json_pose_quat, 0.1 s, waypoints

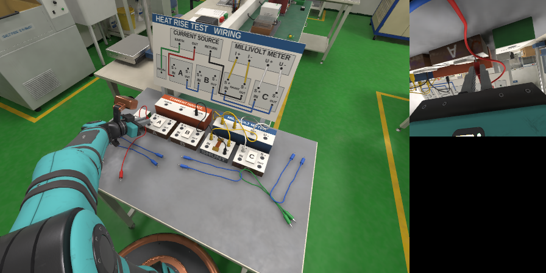R 610 207 869, 84 -35 -42, 38 92 0, 12. Camera 67 -167 1484, 64 13 -76, 21 -98 2
{"arm": {"position": [0.610, 0.207, 0.869], "rotation": [0.526, 0.165, 0.828, -0.106], "gripper": 0.012}}

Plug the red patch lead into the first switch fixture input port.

{"arm": {"position": [0.610, 0.207, 0.863], "rotation": [0.525, 0.165, 0.828, -0.106], "gripper": 0.000}}
